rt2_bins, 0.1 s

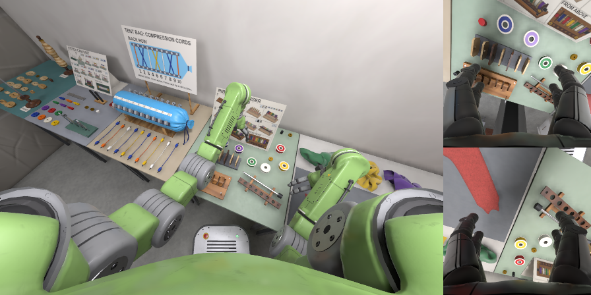R 304 -386 167, 0 0 -100, 0 100 0, 126, tips 18 -74 147, 18 74 147, -18 74 147, -18 -74 147. L 554 -59 222, 0 0 -100, -2 -100 0, 125, tips 18 71 147, 18 -70 147, -18 -70 147, -18 70 147. Base. Head 0 57. Camera 103 -2 822, 54 0 -84, 0 -100 0

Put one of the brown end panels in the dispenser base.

0 128 128 128 128 128 128 0 128 128 128 128 128 128 128 128 128 128 128 128 128 132 123 128 128 122 11 128 124 127 128 132 128 128 132 128 128 124 128 128 128 128 128 128
